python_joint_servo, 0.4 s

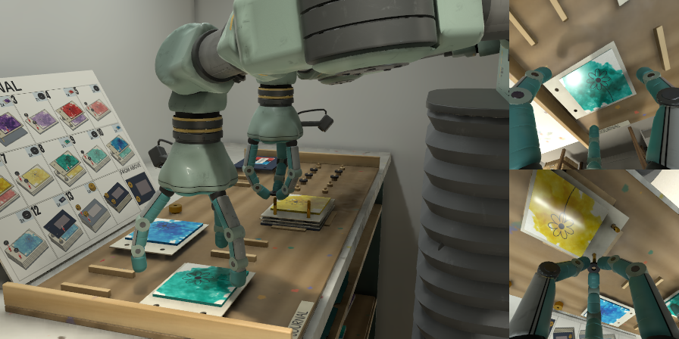R joints 77 5 -83 91 -143 119 134, 457 56 70, 0 0 -100, -1 100 0, 14, tips 0 -15 146, 12 7 145, -14 8 146. L joints 89 59 -100 104 -123 96 -73, 470 348 59, 0 2 -100, 0 -100 -2, 130, tips 0 73 147, 63 -36 147, -63 -36 147. Torso joints 336. Base. Camera 201 937 325, 31 -92 -23, -95 -32 0
right.servo_j([1.351, 0.086, -1.442, 1.593, -2.493, 2.074, 2.343])
right.gripper.move(0.014)
right.move_thumb(0.000, -0.015, 0.146)
right.move_index(0.012, 0.007, 0.145)
right.move_middle(-0.014, 0.008, 0.146)
left.servo_j([1.552, 1.035, -1.746, 1.822, -2.152, 1.673, -1.279])
left.gripper.move(0.130)
left.move_thumb(0.000, 0.073, 0.147)
left.move_index(0.063, -0.036, 0.147)
left.move_middle(-0.063, -0.036, 0.147)
torso.move(0.336)
base.move(0.000, 0.000, 0.000)

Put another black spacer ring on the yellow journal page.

right.servo_j([1.341, 0.088, -1.445, 1.600, -2.501, 2.068, 2.351])
right.gripper.move(0.000)
right.move_thumb(0.000, -0.011, 0.145)
right.move_index(0.008, 0.006, 0.143)
right.move_middle(-0.008, 0.005, 0.143)
left.servo_j([1.551, 1.036, -1.746, 1.821, -2.151, 1.673, -1.280])
left.move_middle(-0.063, -0.037, 0.147)
